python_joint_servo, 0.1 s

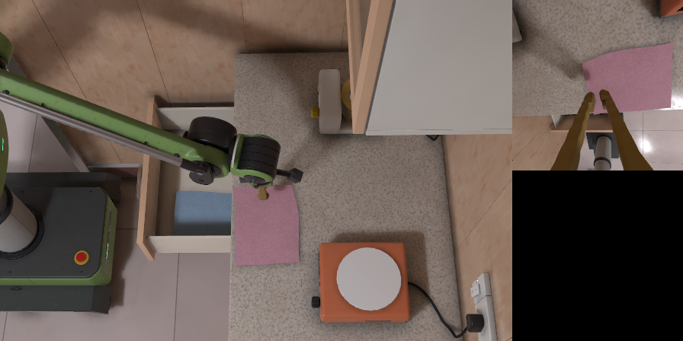R joints 12 39 116 8 91 -16, 858 -130 440, -1 14 -99, 7 -99 -14, 9. Torso joints 172. Camera 914 -723 1923, -4 40 -92, 100 1 -4
arm.servo_j([0.202, 0.679, 2.024, 0.139, 1.590, -0.275])
arm.gripper.move(0.009)
torso.move(0.172)

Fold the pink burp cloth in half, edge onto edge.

arm.servo_j([0.163, 0.679, 2.062, 0.049, 1.565, -0.229])
arm.gripper.move(0.049)
